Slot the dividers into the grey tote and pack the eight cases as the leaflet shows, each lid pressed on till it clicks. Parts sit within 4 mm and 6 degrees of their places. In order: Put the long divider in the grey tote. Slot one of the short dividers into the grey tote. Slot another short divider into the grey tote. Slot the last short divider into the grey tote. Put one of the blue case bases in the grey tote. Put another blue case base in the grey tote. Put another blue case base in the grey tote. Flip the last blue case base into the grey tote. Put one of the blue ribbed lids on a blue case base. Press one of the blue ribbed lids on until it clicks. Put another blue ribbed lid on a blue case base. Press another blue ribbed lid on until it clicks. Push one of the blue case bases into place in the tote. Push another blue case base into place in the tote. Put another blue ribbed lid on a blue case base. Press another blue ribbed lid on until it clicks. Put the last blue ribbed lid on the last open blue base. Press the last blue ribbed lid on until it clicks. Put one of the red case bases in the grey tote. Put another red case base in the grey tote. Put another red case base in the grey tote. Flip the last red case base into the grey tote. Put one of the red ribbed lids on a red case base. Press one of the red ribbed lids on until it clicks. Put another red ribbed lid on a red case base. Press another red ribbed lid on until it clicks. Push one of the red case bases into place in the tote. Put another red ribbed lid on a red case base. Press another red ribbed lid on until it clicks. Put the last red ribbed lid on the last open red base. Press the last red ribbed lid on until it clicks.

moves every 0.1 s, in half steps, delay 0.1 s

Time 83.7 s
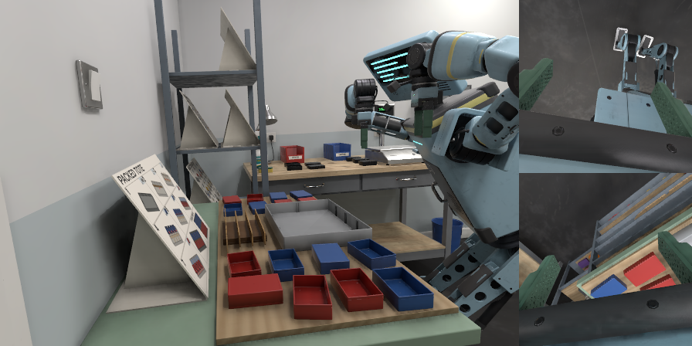C509 R600526542500600500470500404110e616497613 L617514469500600500530500596110e638481398

hold
B503502503
B511508511
B521517522
B531524532
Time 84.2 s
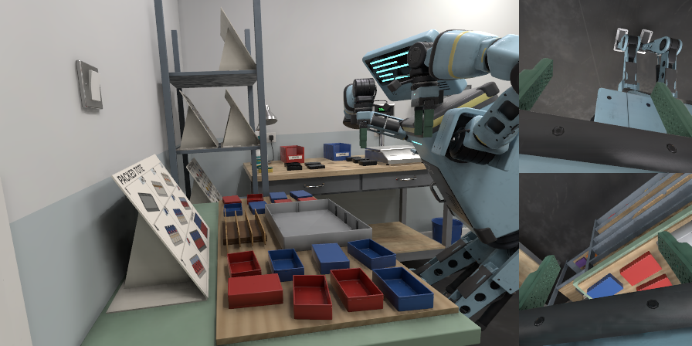C509 R597526539500600500473499404110e612497611 L616514466499600499527501596110e638481396

B537530539
B540532542
B540533542
B537530539
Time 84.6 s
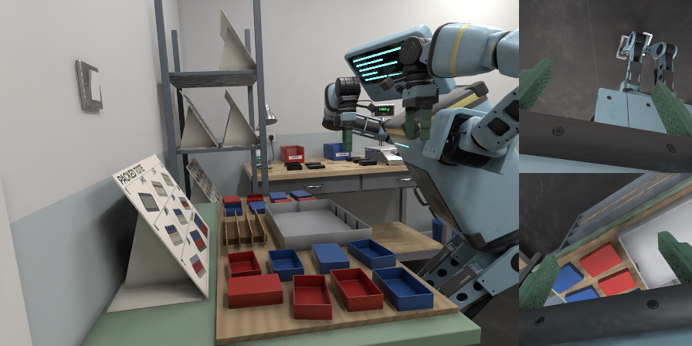C509 R576526519500600500484500401110e585497595 L603514449500600500516500599110e634481384

B532525534
B524518526
B514511515
hold
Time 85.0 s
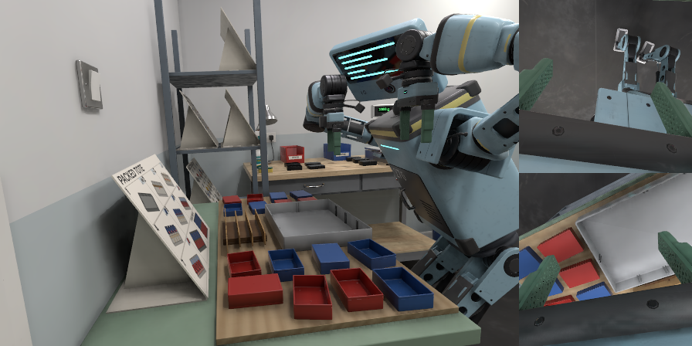C509 R561527502501600500493500400110e562497576 L594514435500600500506500600110e632481372

hold
B500500501
B502501502
B504502503
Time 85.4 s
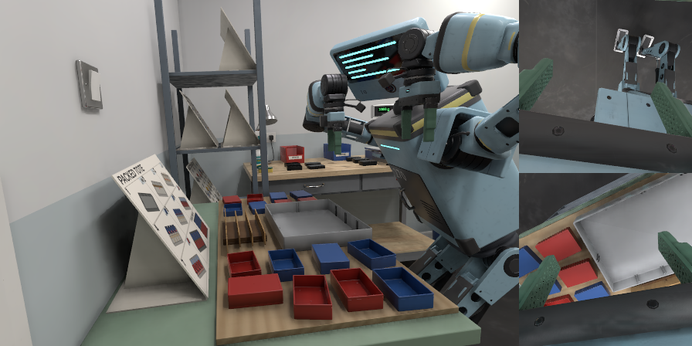C509 R561526502500600500494500400110e559497574 L595514434500600500506500600110e632481371

B504503504
B505504505
B505504505
B505504505
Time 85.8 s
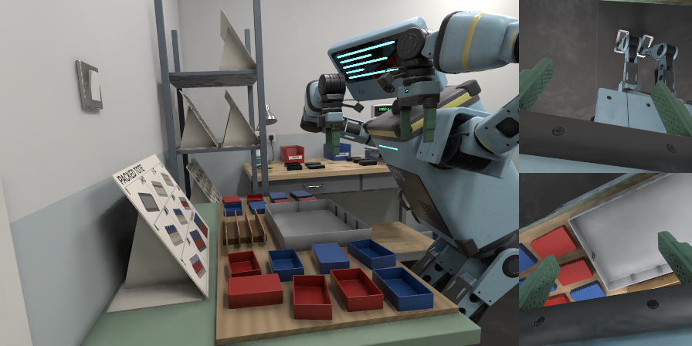C509 R559526500500600500495500400110e557497572 L594514433500600500505500600110e632481369

B506505506
B507505507
B507505507
B507505507
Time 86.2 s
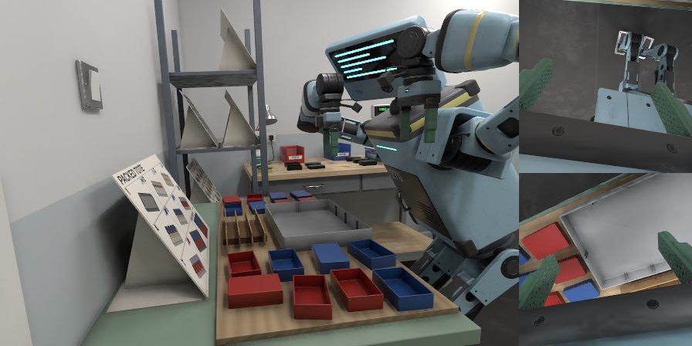C509 R557526496500600500497500400110e553497569 L592514429500600500503500600110e632481367

B508506508
B508506509
B508506509
B508506508
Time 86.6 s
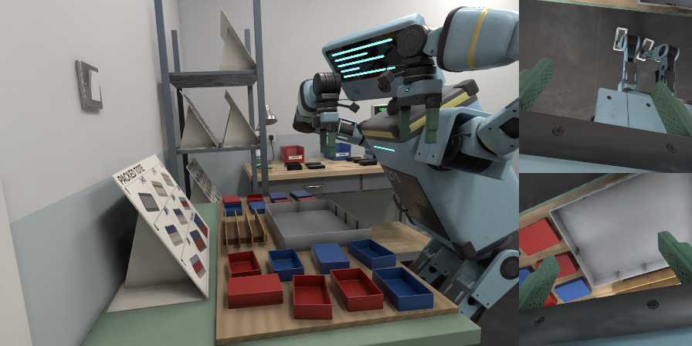C509 R553526491500600500500500400110e548497564 L591514426500600500500500600110e632481364

B509507508
B509507509
B508506509
B508506509
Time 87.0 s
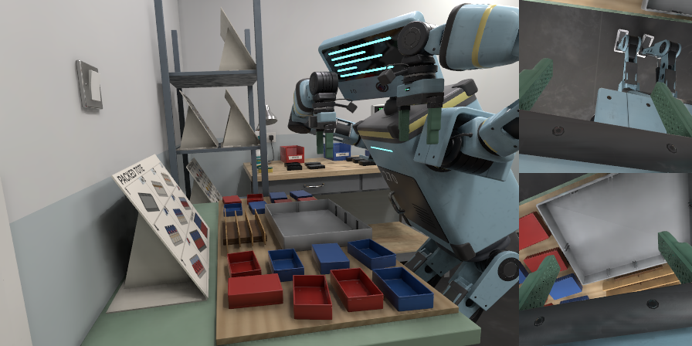C509 R550526486500600500502500400110e543497559 L589514421500600500498500600110e632481361

B508506509
B508506508
B508506508
B508506507
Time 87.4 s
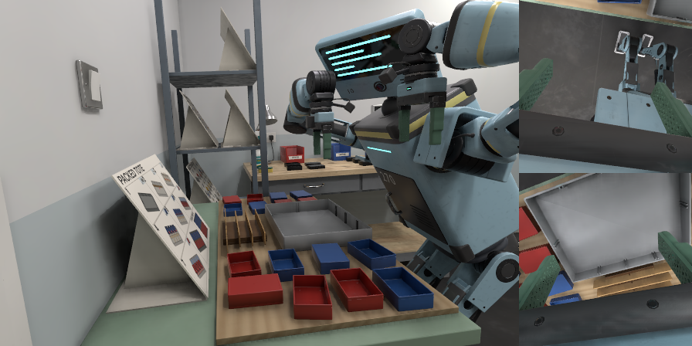C509 R547526481500600500505500400110e538497553 L588514417500600500495500600110e632481358

B507505507
B506505507
B506505507
B506504506
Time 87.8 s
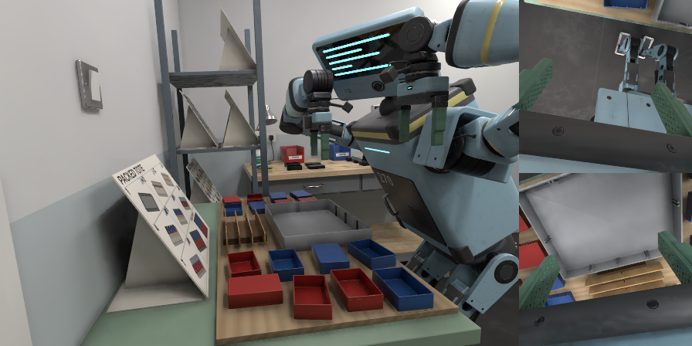C509 R544526476500600500507500400110e533497548 L586514414500600500493500600110e632481356

B505503505
B504503504
B503503503
B503502503
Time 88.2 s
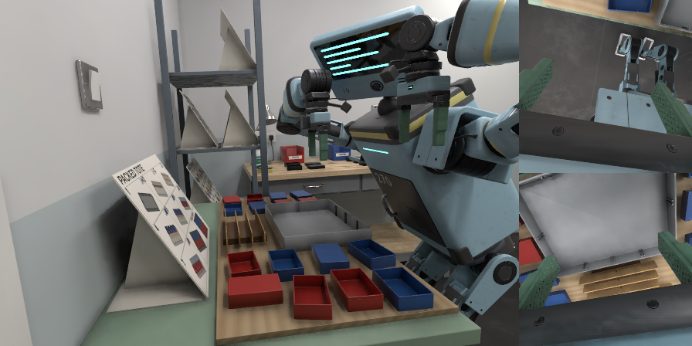C509 R542526473500600500508500400110e530497545 L585514411500600500491500600110e632481354

B502502502
B501501501
hold
hold
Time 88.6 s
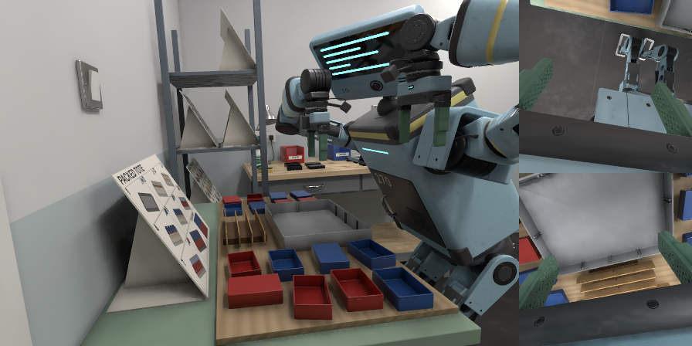C509 R542526472500600500509500400110e529497544 L585514410500600500491500600110e632481353

hold
hold
hold
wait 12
R493504500499506498497
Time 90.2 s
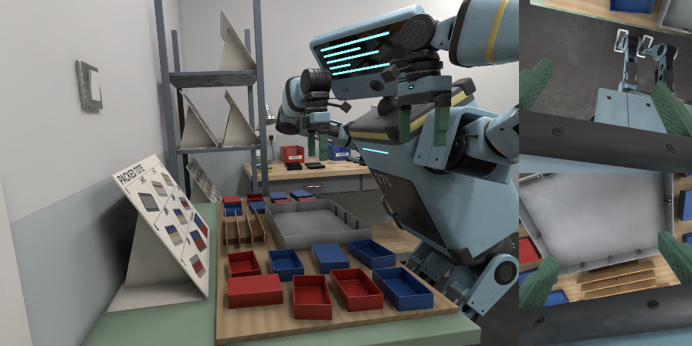C509 R542526472500600500509500400110e529497544 L585514410500600500491500600110e632481353

R481508501498512497490e501492514
R470512502496520495500e503484525
R461514501494526495492e503486528
R456518500492530493500e499502523
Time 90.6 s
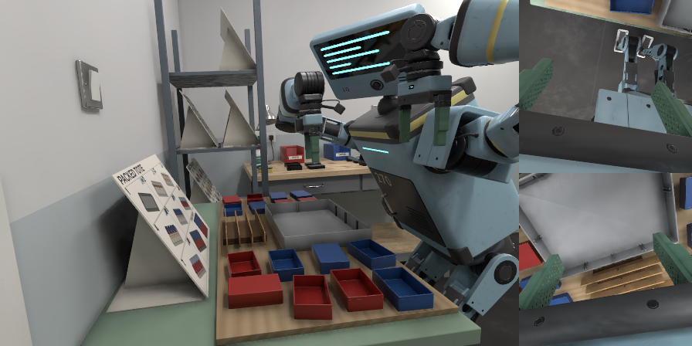C509 R537529472503600498497498400094e530495547 L585514410500600500491500600110e632481353

R453518500492532493492
R452522503492532493500
R452518503492532493492
R451522504494534492500
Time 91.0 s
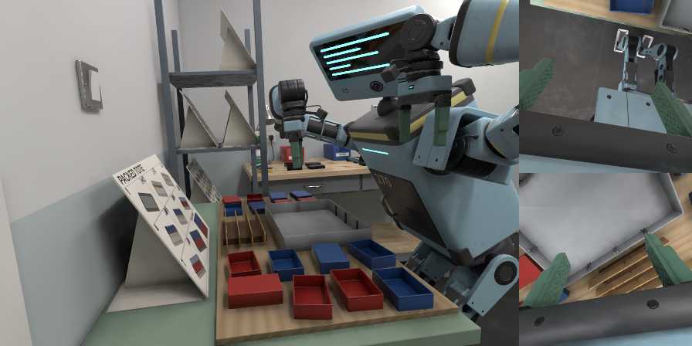C509 R526533473507599490470493405076e528499552 L585514411500600500491500600110e632481353

R451522501492534493492
R451522501492532493500
R452522503492532493492
R451520504494532495500
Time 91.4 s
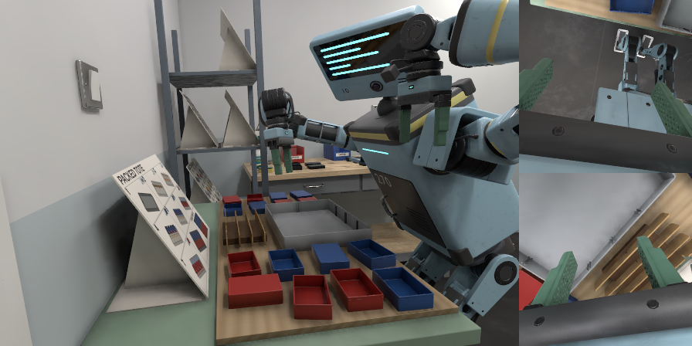C509 R516537473510598483450490414062e528502554 L585514410500600500491500600110e632481353

R451520504494532495492
R451518504492532493500
R450520502492532493492
R448520500494532492500
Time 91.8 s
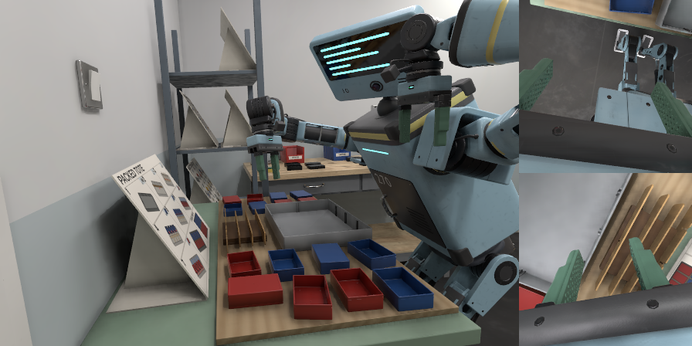C509 R505542474510597476430490430046e527506557 L585514410500600500491500600110e632481353

R450520499492532493492
R451520501492532493500
R450520502492534493493
R447524502492534493500
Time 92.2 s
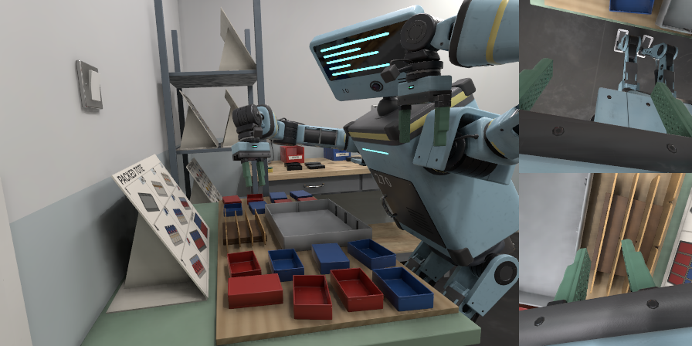C509 R494546474509595469414491449030e526510557 L585514410500600500491500600110e632481353

R443530500494532492495
R437536499494530492500e497516482
R432544495494530492500e498518474
R434548494494526492500
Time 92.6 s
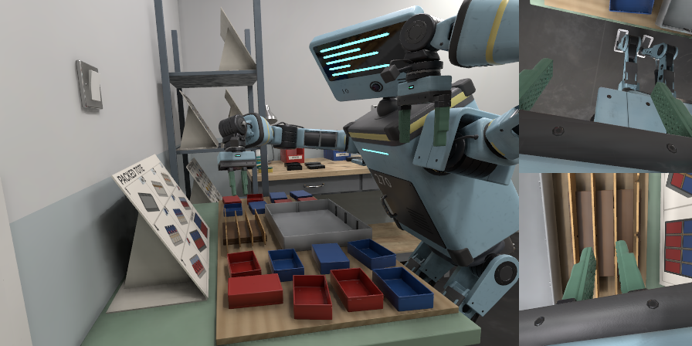C509 R481553474506592462404495472024e526514555 L585514410500600500491500600110e632482353

R441546494494520492500
R456536495495514494500
R474520494498508497500
R488508497
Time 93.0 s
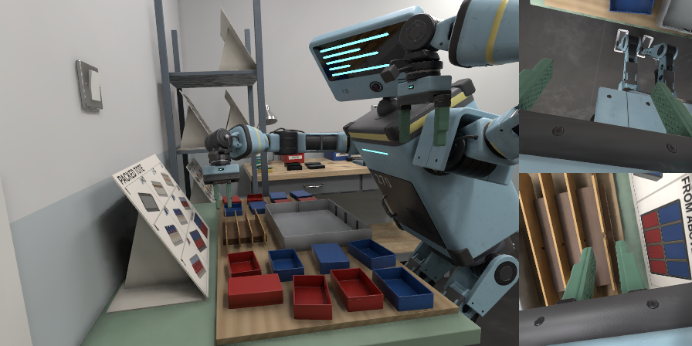C509 R469562473507591458401501486024e525520544 L585514410500600500491500600110e632482353

hold
hold
R500500500500502500500
hold
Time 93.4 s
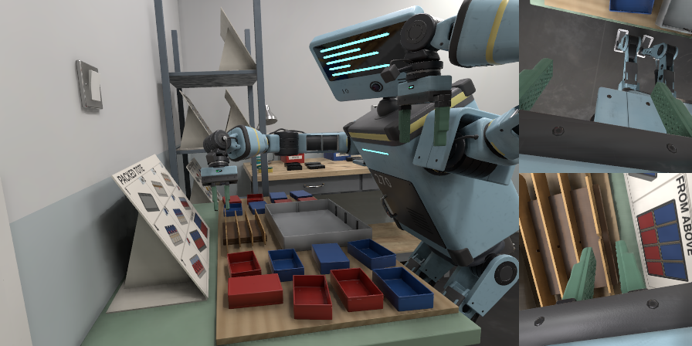C509 R469563473506591458401500487024e525520544 L585514411500600500491500600110e632482353

hold
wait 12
R503508498500500500503
R506516495500500500496
R508528494
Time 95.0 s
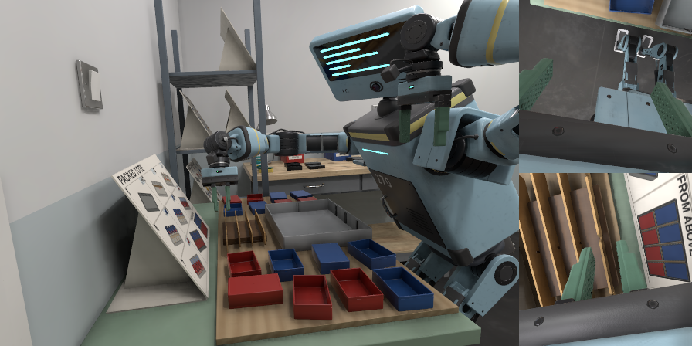C509 R470565472506591458401501487024e525521544 L585514410500600500491500600110e632482353

R510534493500500503495
R509534496
R506530498
R503526498
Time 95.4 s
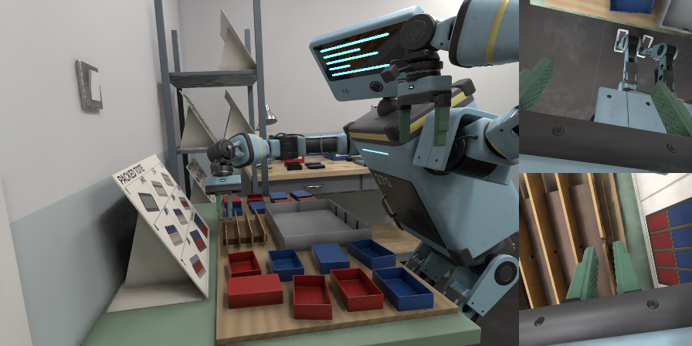C509 R471571471505591458401499487019e525524546 L585514411500600500491500600110e632482353

R502524499
R500516500
R500510500500500500503
hold
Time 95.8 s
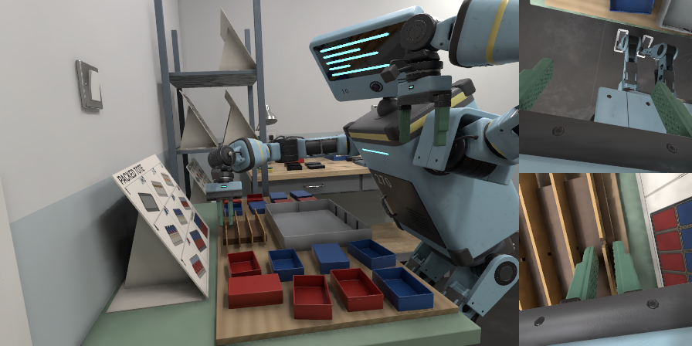C509 R471575471505591458401499487019e525526547 L585514410500600500491500600110e632482353

R500502500500500500497
hold
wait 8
R500500500500500500484
hold
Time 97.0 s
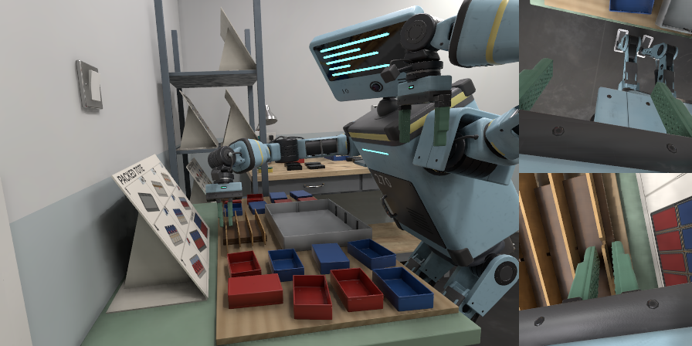C509 R472576471505591458401499487016e525527547 L585514410500600500491500600110e632482353

hold
hold
hold
hold
R500494500
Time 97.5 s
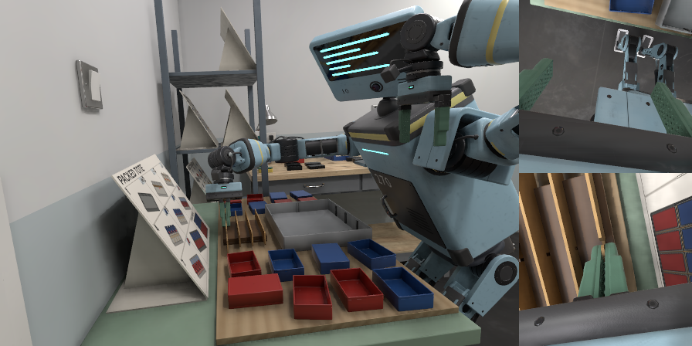C509 R472576471505591458401499487002e525527547 L585514410500600500491500600110e632482353

R500488500
R500482500
R503476500
R503466500
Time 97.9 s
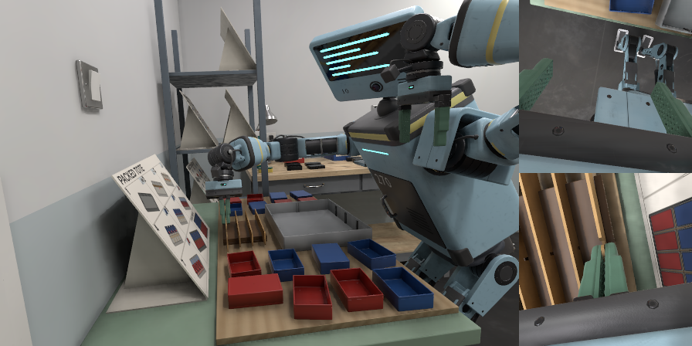C509 R472573471505591458401499487002e525526547 L585514410500600500491500600110e632482353

R503458500
R503452500
R508450501
R538462505
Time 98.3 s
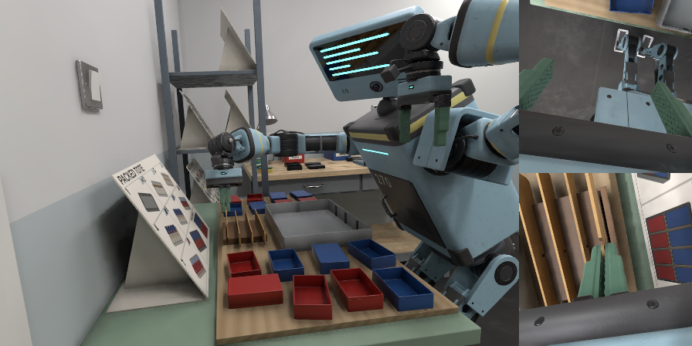C509 R472563471505591458401499487002e525521547 L585514410500600500491500600110e632482353

R569478509
R589492514
R597498514
R599502514
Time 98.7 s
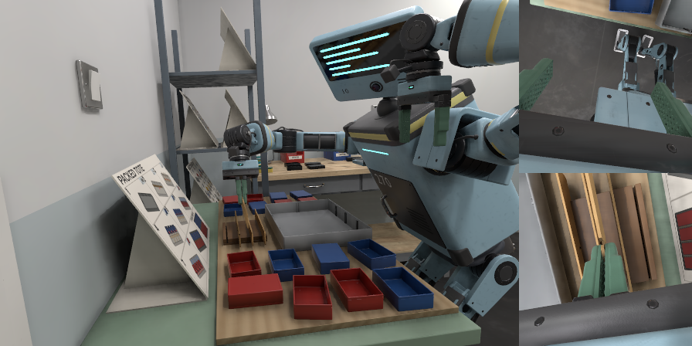C509 R488559473504591458401499487002e526518559 L585514411500600500491500600110e632482353

R598504515
R598504515e511492546
R599504514e512490541
R598502513e510492535
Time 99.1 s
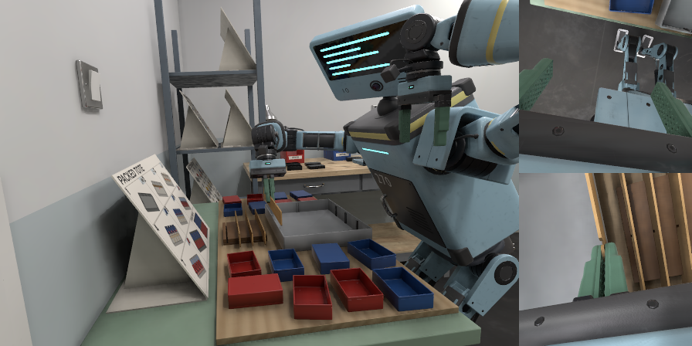C509 R512559477504591458401499487002e529517574 L585514411500600500491500600110e632481353

R594504513e508496529
R583506512e507496520
R571508510
R553514508
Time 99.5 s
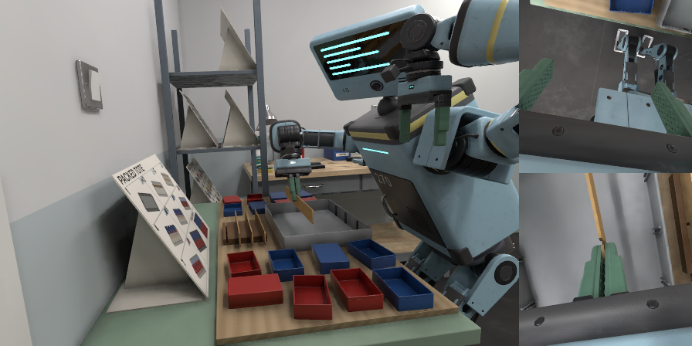C509 R528560479504591458401499487002e530516578 L585514411500600500491500600110e632481353

R538514505
R524512502
R516508501
hold
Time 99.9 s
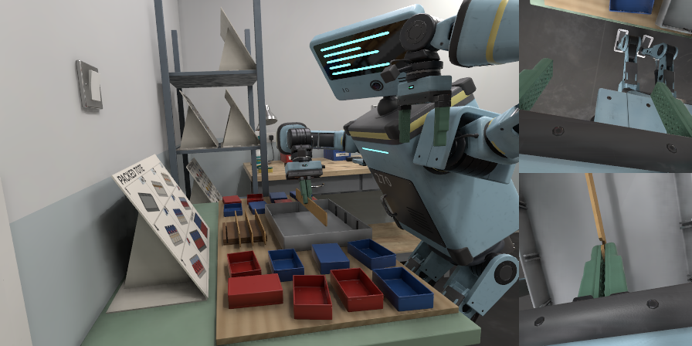C509 R536563480505591458401499487002e531517580 L585514410500600500491500600110e632481353

hold
R500500500
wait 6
R500502500
R500504500
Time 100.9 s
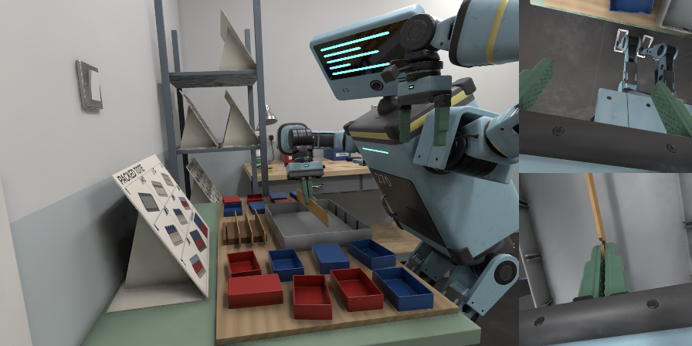C509 R537563480505591458401499487002e531517580 L585514410500600500491500600110e632481353

R500508500
R499510498
R500510497
R502508499
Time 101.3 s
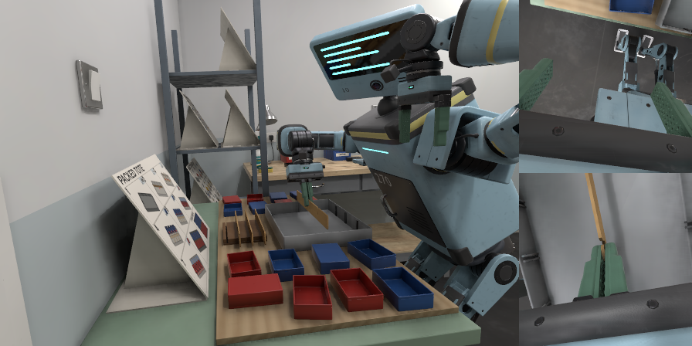C509 R536565480505591458401499487002e531518580 L585514411500600500491500600110e632481353

R502508499
hold
hold
hold
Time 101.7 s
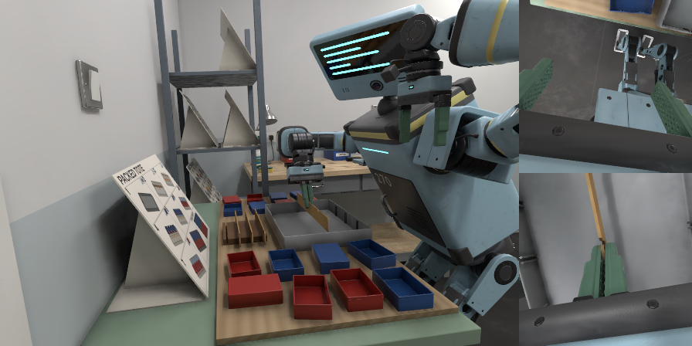C509 R537566480505591458401499487002e530519579 L585514410500600500491500600110e632481353

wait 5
R500502500
hold
R498504501
R498504501
R500508500
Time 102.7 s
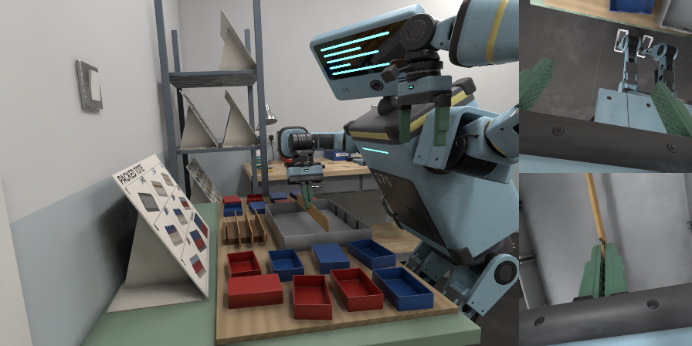C509 R536567480505591458401499487002e530520580 L585514410500600500491500600110e632481353

R500510500
R500510500
R500510500
R500510500
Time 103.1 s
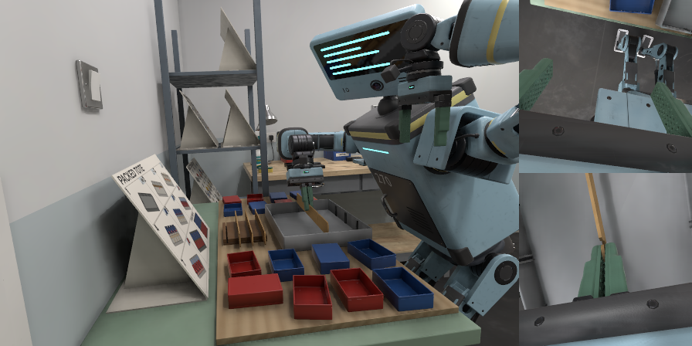C509 R536568480505591459401499487003e530520579 L585514410500600500491500600110e632481353

hold
R502504499
hold
hold
hold
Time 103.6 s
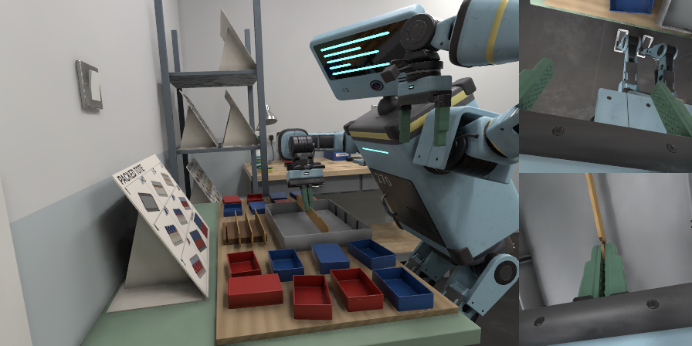C509 R537569480505591459401499487002e530521579 L585514410500600500491500600110e632481353

hold
hold
hold
hold
hold
hold
hold
R500502500497502500500
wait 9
R500500497
R500496500
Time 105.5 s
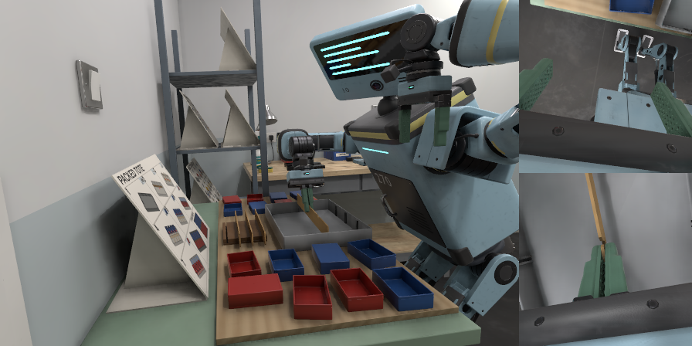C509 R537569479504591458401499488002e530521579 L585514410500600500491500600110e632481353

R500494500
hold
R500498497
hold
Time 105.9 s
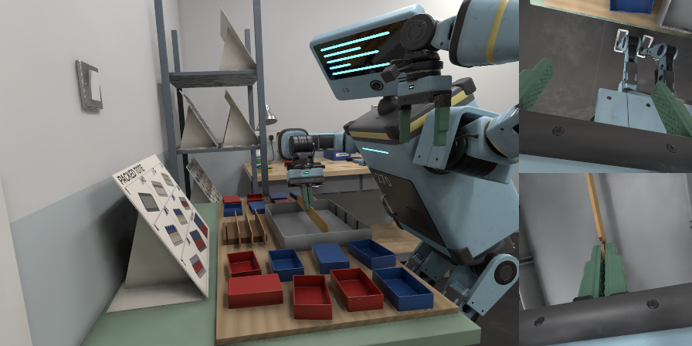C509 R537569479504591458401499488002e530521579 L585514410500600500491500600110e632481353

hold
R500500500
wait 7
R500502500
R500504500
R498506501
R498506501
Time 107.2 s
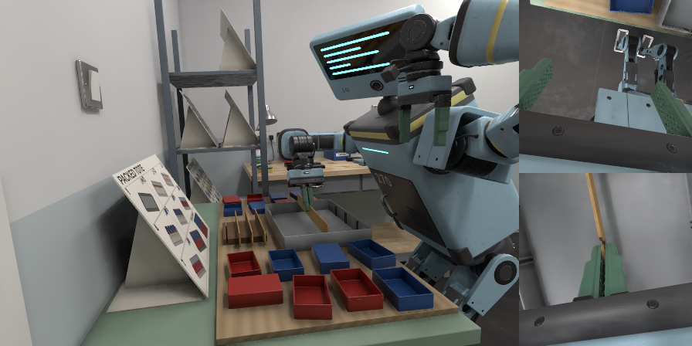C509 R537569479504591458401499488002e530521579 L585514411500600500491500600110e632481353

R500506500
R500506500
hold
R499502498
